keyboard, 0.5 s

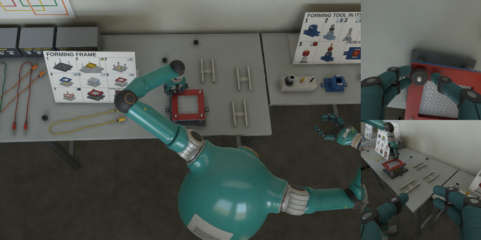R 662 1463 499, -66 45 61, 66 -4 75, 40, tips 0 -29 146, 12 28 146, -12 28 146. L 45 1681 733, 0 100 -3, 99 0 15, 32, tips 0 25 146, 12 -24 147, -12 -24 147. Base. Camera 1784, 4 94 33, 100 -4 0

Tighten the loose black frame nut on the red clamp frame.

R> x1 L> a2 f1 w2 q60 j1
